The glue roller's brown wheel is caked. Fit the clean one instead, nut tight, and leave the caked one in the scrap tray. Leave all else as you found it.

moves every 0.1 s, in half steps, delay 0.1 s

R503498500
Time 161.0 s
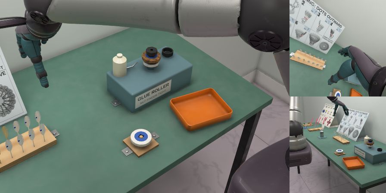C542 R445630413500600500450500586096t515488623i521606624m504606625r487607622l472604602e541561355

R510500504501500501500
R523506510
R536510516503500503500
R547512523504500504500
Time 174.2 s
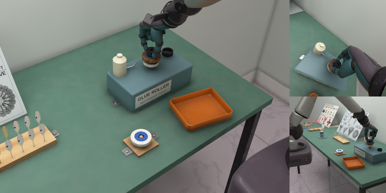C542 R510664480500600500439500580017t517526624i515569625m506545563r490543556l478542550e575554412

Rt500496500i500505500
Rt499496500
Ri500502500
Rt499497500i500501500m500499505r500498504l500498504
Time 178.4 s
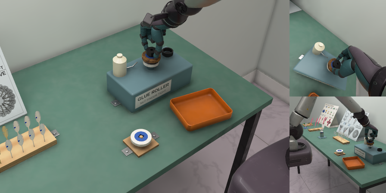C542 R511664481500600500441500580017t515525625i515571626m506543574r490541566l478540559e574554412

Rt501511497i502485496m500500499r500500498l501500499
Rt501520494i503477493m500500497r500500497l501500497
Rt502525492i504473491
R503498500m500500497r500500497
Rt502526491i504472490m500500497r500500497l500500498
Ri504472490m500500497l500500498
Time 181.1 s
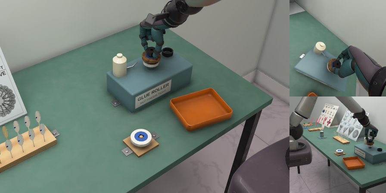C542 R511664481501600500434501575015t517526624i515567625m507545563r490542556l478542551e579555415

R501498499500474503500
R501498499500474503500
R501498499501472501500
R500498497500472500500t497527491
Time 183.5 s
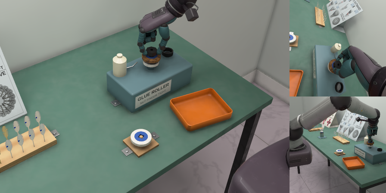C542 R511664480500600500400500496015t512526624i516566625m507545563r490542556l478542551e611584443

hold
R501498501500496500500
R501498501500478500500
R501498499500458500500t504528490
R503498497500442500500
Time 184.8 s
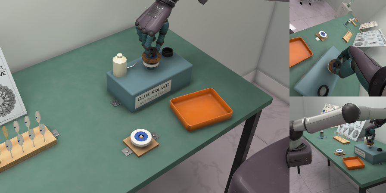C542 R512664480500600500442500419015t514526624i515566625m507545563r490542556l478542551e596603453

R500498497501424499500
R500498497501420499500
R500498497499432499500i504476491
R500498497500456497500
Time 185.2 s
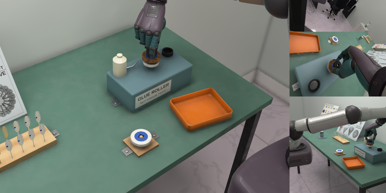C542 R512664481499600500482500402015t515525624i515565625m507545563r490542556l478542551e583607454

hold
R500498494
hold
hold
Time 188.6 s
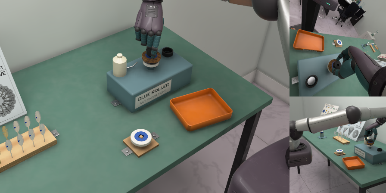C542 R512664481500600500491500400023t515520624i515572625m507545565r490542557l478542552e579607453

Rt500498500m500499507r500499504l500499503
Rm500500506l501497504
Rr500500502l500499504
Rl501499503
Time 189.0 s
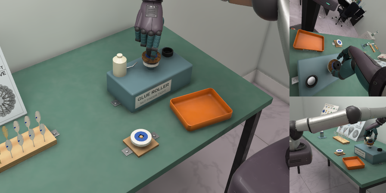C542 R512664481500600500491500400027t515518624i515576625m507544573r490540562l479539557e579607453

Rm499500501r500500502
Rr500500502l500500501
Rr500500502l500500501
Rr500500502
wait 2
R501500499500506500500
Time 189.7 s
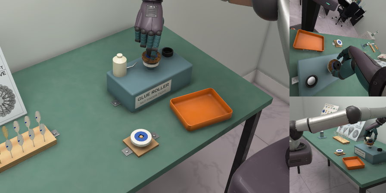C542 R513664481500600500491500400027t515518624i515576625m506544574r490540566l479539560e579607453

R500500500500528500500
R499498499500552500500
R499498499500570500500
R499496499500574500500
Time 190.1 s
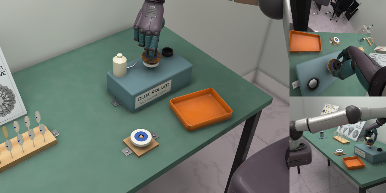C542 R512664481501600500467501406027t515518624i515576625m506544574r490540566l479539560e586605454

R499498501500574500500
R499498501500574503500
R500498500500572503500
R501498499500568503500
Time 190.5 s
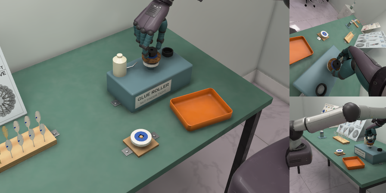C542 R512664481501600500429501429027t515518624i515576625m506544574r490540566l479539560e599600452

R501498499500566500500
R499498499500566500500
R499498499501566501500
R500498497501566501500
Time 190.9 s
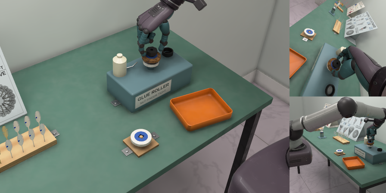C542 R511664481501600500407501462027t515518624i515576625m506544574r490540566l479539560e606591448

R501498499501566501500
R500498497501568501500
R501500499501570501500
R500500497500570500500
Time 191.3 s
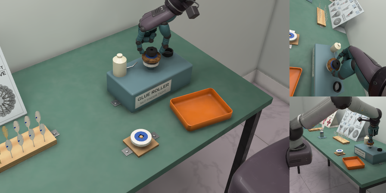C542 R511664481501600500400501503027t515518624i515576625m506544574r490540566l479539560e608579441

R500498497500566500500
R500498497500560500500
R501498499501556501500
R501498499501554501500
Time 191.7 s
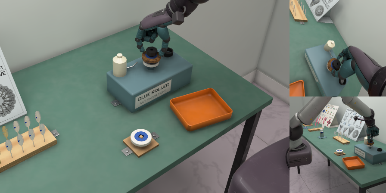C542 R511665481501600499408501540027t515518624i515576625m506544574r490540566l479539560e599566431

R501496499501550501500
R500496497500542500500
R501496499500534500500
R501498499501528499500
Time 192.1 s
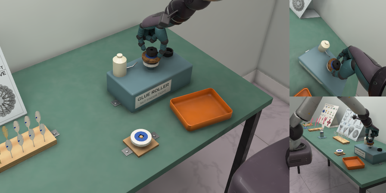C542 R511664481500600499422500563027t515518624i515576625m506544574r490540566l479539560e588558421

R501498499501526499500
R501498499501526499500
R501498499500528500500
R501498499500528500500
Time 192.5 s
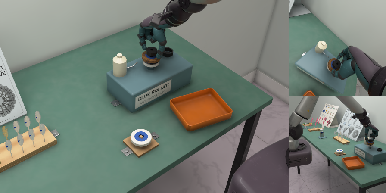C542 R511664481500600499433501575027t515518624i515576625m506544574r490540566l479539560e578555415

R501498499500528500500
R503498500501526499500
R503498500501526499500
R504500498500526500500
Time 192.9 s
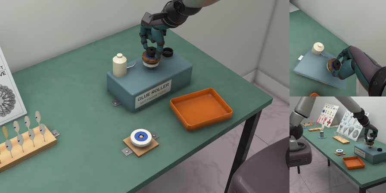C542 R511664481500600499446501584027t515518624i515576625m506544574r490540566l479539560e569554408

R503498497500526500500
R503498500500526500500
R501498499501526499500
R503500500501528499500
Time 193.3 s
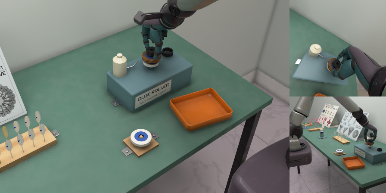C542 R511664481500600499461501592027t515518624i515576625m506544574r490540566l479539560e561554402

R501500499500526500500
R503498500500530500500
R503498500500536500500
R503498500501544499500
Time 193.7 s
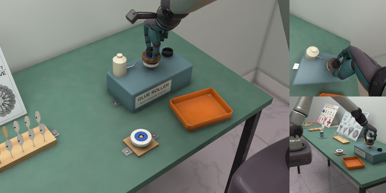C542 R511664481500600499478501598027t515518624i515576625m506544574r490540566l479539560e553556396

R503498500501548499500
R503498500500548500500
R503498500501538501500
hold
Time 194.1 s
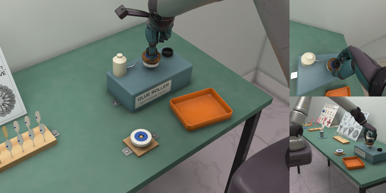C542 R511664481500600499505501600027t515518624i515576625m506544574r490540566l479539560e543560389

R501498499
R501498499500502500500
hold
hold
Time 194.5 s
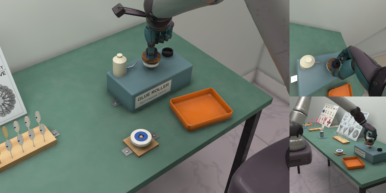C542 R511664481500600500509500600027t515518624i515576625m506544574r490540566l479539560e542561388

hold
Rt500505500i500496500
hold
Ri500496500
Rt500503500i500496500
Rt500503500i500496500
Rt500503500i500496500
Rt500503500i500501500
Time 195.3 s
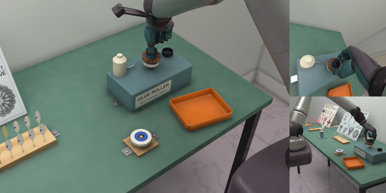C542 R511664481500600500509500600018t515525624i515572625m506543574r490540566l479539560e542561388

Rt500504500
Rt500503499i500495499
Rt501507498i501490498m500500498r500500498l500501498
Rt501511497i502485497m501500497r500500497l501500497
Rl501500497
R503498500m500500497r500500497l501501497
Ri501488497m500500497r500500497l501500497
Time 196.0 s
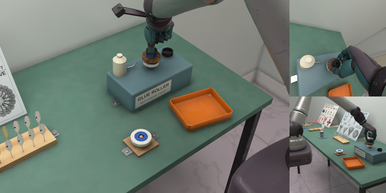C542 R511664481500600500509500600016t515526624i516570625m507544571r490540563l479539557e542561388

Rm500500497l500500498
Rm500500497r500501497l500500498
hold
Rm500500497r500501497l500501498
hold
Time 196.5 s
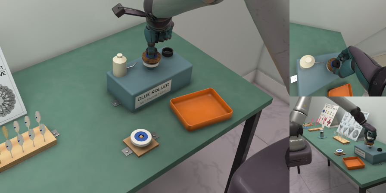C542 R511664481500600500509500600016t515526624i516569625m506544565r490541558l479540553e542561388

hold
Rm500501498r500501498l500501499
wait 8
R503498500500496500500
R503498500500484500500
R503498500500470500500
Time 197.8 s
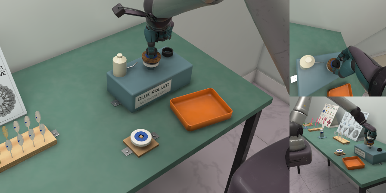C542 R511664481500600500508500600016t515526624i516569625m506545563r490542556l478541551e543560389

R503498500500458500500
R501498499500454500500
R501498499500454500500
R501498499500454500500
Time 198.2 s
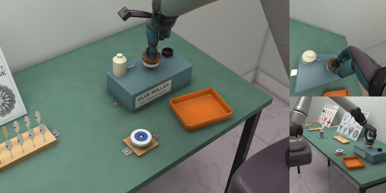C542 R511664481500600499484501599016t516526624i515569625m506545563r490542556l478541551e551556394

R501498499500458503500
R501498499500466503500
R501498499500472503500
R501498499500474500500
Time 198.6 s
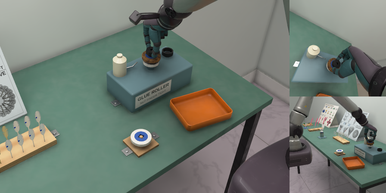C542 R511664481500600500461500592016t516526624i515569625m506545563r490542556l478541551e561554402

R501498499500474500500
R503498500500474500500t499511497r500501500
R503498500499474501500
R503498500499474501500
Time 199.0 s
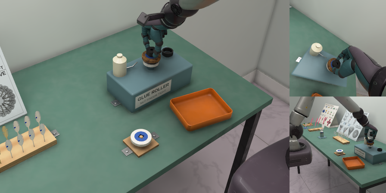C542 R511664481501600500447500585016t516526624i515569625m506545563r490543556l478541551e569554408

R503498500499476501500
R501498499500476500500
R501498499500474500500
R501498499500474500500
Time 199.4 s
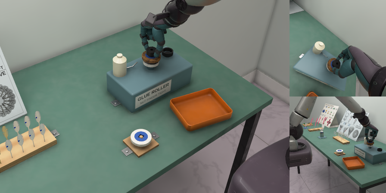C542 R511664481501600499435501576016t515526624i515569625m506545563r490543556l478541551e578555414

R503498500499470501500
R501498499499464501500
R503498500500460503500
R501498499501458501500
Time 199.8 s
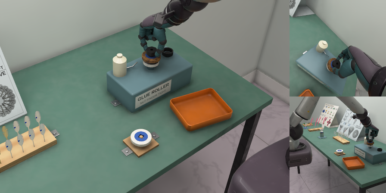C542 R511664481501600499422501562016t515526624i515569625m506545563r490543556l478541551e589559422

R501498499500458500500
R501498499500458500500
R501498499499458501500
R501498499499452501500
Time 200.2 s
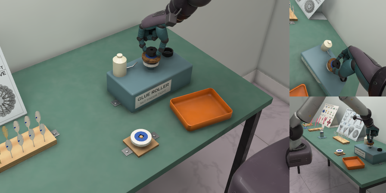C542 R511664481501600500409501541016t515526624i515569625m506545563r490543556l478541551e599566431

R501498499499444501500
R501498499500436500500
R501498499500432500500
R501498499500432500500
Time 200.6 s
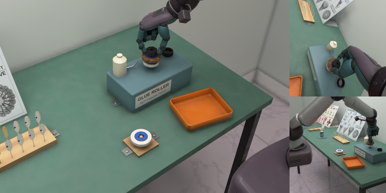C542 R511664481501600500400501508016t515526624i515569625m506545563r490543556l478541551e607578440

R501498499499434501500
R501498499499436501500
R501498499500436500500
R501498499500436500500
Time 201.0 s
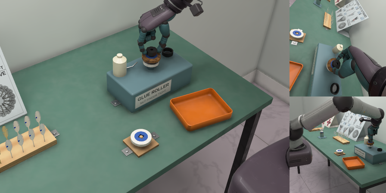C542 R511664481500600500405500468016t515526624i515569625m506545563r490543556l478541551e607590447

R501498499500434500500
R501498499500434500500
R501498499500432500500
R501498499500432500500
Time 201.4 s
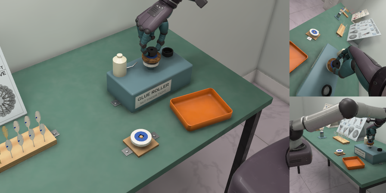C542 R511664482500600500425500434016t515526624i515569625m506545563r490543556l478541551e599598452

R501500499499432499500
R500498497501428499500
R500498497501426499500
R500498497501422499500
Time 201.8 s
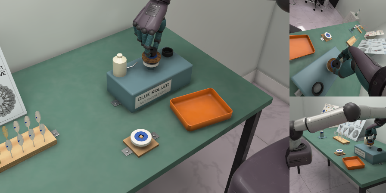C542 R511664482500600500459500409016t515526624i515569625m506545563r490543556l478541551e586603453

R501498499499438499500
hold
hold
R501498499501496499500
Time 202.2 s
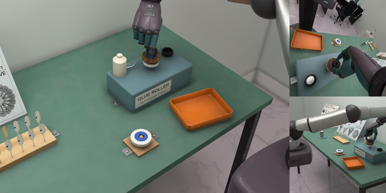C542 R511664482500600500490500400016t515526624i515569625m506545563r490543556l478541551e577606453

hold
hold
hold
hold
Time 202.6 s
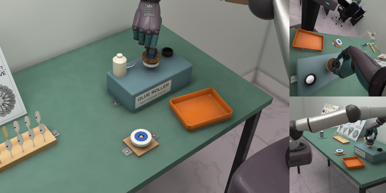C542 R511664482500600500491500400016t515526624i515569625m506545563r490543556l478541551e576606452

hold
hold
R501496499
hold
R501494499
hold
R501492499
R501498499
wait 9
R501498499
hold
hold
hold
hold
hold
hold
Rt500506499i500494499
Rt499500500i500499500
Rt500498500i500502500
Rt500496500i500504500
Rt500496500i500504500
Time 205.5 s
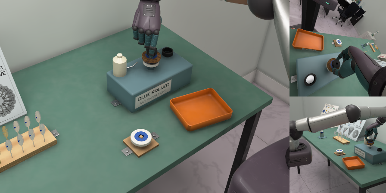C542 R511664482500600500491500400020t515524624i515572625m506545563r490543556l478541551e576606452

Rt500496500m500500501
Rt500497500m500499505r500498504l500499504
Ri500501500m500498507r500499504l500499503
Rt500498500m500499507r500498507l501497504
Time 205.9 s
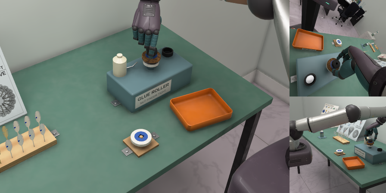C542 R511664482500600500491500400024t515520624i515574625m506543567r490541559l478540554e576606452

Ri500501500m500500506l501499504
Rr500499505l500499504
Rr500500502
Rm500500501r500500502l500500502
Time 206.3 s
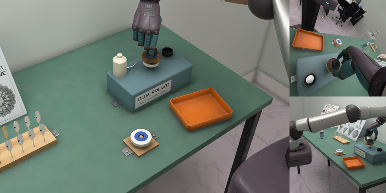C542 R511664482500600500491500400026t515518624i515575625m506543574r490540566l478539559e576606452

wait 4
R501500499500514500500
R503500497500538500500
R504498498500562500500
R504498498500572500500
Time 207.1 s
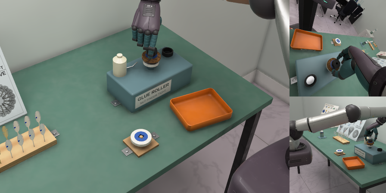C542 R511664482501600500479501402026t515518624i515575625m506543574r490540566l479539560e581604453

R503496497500574500500
R503498497500572503500
R501498499500570503500
R501498499500568503500
